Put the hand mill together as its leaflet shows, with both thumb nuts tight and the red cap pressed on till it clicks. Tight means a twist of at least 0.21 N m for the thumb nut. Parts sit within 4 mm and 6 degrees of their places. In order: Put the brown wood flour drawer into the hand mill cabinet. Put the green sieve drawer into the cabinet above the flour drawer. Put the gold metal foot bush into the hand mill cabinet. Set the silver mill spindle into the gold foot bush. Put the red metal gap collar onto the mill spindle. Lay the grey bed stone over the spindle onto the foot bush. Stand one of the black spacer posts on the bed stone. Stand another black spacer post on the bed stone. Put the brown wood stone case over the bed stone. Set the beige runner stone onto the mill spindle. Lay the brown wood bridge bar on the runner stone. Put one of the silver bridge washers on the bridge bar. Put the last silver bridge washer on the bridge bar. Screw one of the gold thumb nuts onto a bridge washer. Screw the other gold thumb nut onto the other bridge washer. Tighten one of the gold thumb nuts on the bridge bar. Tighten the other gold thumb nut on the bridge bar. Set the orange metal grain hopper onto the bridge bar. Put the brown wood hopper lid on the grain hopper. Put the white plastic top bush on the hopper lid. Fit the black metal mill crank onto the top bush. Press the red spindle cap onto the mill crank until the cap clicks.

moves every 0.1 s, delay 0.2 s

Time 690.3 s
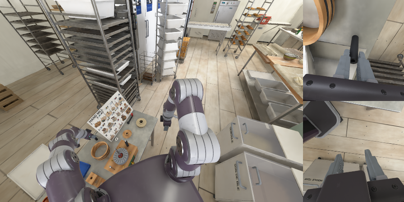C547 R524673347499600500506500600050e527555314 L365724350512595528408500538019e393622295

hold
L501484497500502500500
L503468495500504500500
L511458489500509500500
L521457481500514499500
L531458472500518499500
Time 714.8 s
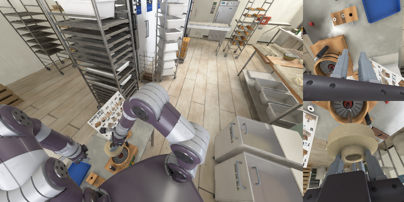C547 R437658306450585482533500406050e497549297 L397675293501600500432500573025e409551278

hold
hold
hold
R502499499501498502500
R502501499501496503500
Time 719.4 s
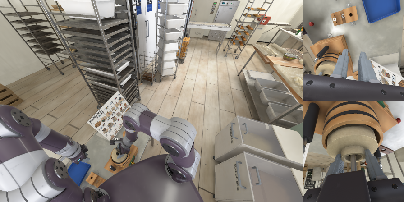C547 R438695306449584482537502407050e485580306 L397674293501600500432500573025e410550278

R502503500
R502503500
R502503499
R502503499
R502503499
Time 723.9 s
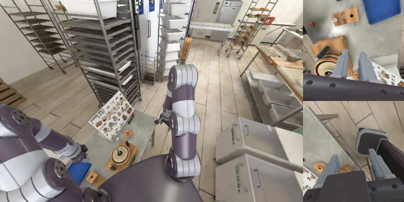C547 R525674348500600500568500427068e527550328 L397674293501600500432500573025e409550279

B507482556
B508480564
B509478570
B510476575
B510475578
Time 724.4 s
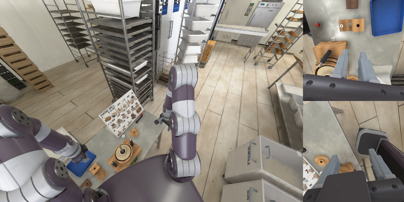C547 R524674348500600500568500427068e526550329 L396674293501600500432500573025e409550278

B510475580
B510476579
B510476577
B510477573
B509479566
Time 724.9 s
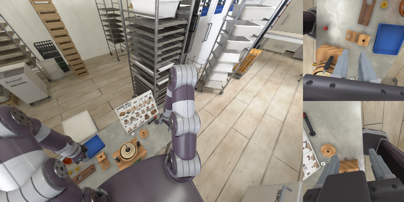C547 R524674348500600500568500427068e527550326 L396674293500600500432500573025e409550279

B508481560
B506484551
B505487542
B504490531
B502493520
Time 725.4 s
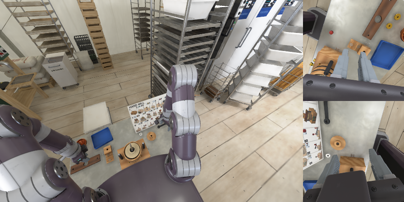C547 R524674348500600500568500427068e526550328 L396674293500600500432500573025e409550277

hold
hold
hold
hold
hold
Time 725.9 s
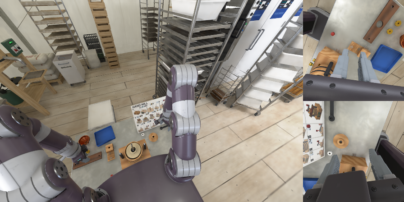C547 R525674348500600500568500427068e526550328 L396674293500600500432500573025e409550278

hold
hold
hold
hold
L491513501499502503540
L481527505498504506540
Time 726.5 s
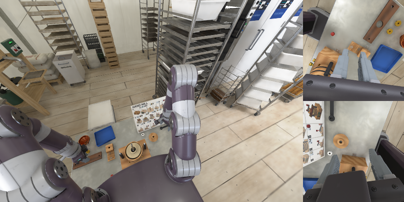C547 R525674348500600500568500427068e526550328 L396674293500600500432500573025e409550278

L476535508496506508540
L475535509496507510514
L474536508495507512500
L469543509493509515500
L464549512491512517500
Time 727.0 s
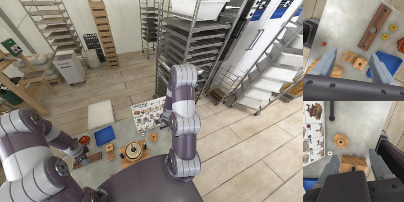C547 R525674348500600500568500427068e526550328 L386690296488599494440497580072e405569285

L461552514490512518500
L463551514490511517500
L468549512492510515500
L475544509494508512500
L484534505496505508500
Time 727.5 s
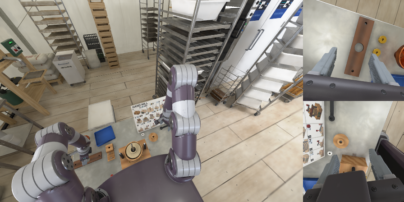C547 R525674348500600500568500427068e526550328 L367717302460590482457499590072e404603294

L492524502
L497512501
hold
hold
hold
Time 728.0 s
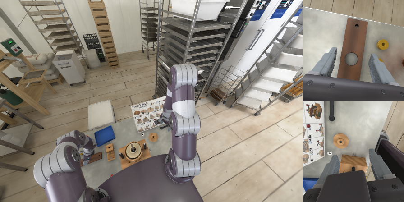C547 R525674348500600500568500427068e526550328 L361731305451585480462500593072e404618296

L501508498
L501516497
L501518497
L501514498
L501508499500501501500
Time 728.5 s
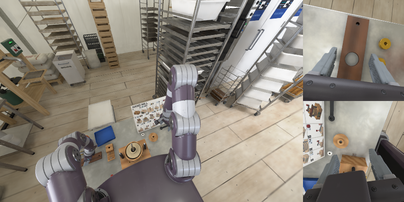C547 R525674348500600500568500427068e526550328 L361736304451585480462500593072e404623295

hold
hold
L500499499500500500460
L500499499500500500460
L500499499500500500460
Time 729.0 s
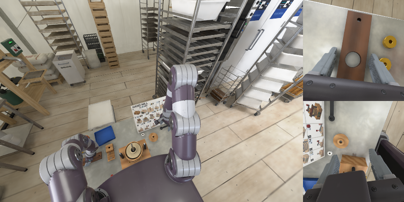C547 R525674348500600500568500427068e526550328 L361739304450585480463500593072e404625295

L500499499500500500490
L500499499500500500490
L501499499501500500490
hold
hold
hold
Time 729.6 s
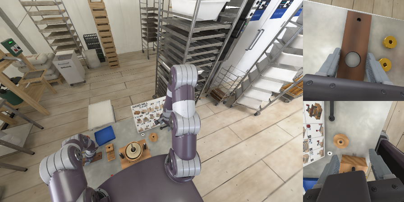C547 R525674348500600500568500427068e526550328 L361739304450585480463500593057e404625295

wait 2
L503486499500498500500
L509472499500494500500
L523463500500486499500
L536459499499478499500
L545456498499471500500
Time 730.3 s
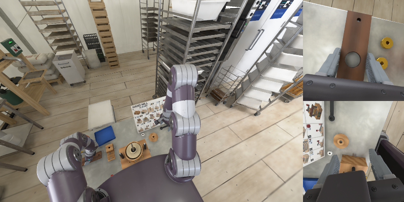C547 R525674348500600500568500427068e526550328 L364732304452585478457499591057e407615297

L549455498499466500500
L548455498499463499500
L546457499499463498500
L546459499500462498500
L546461500500461499500
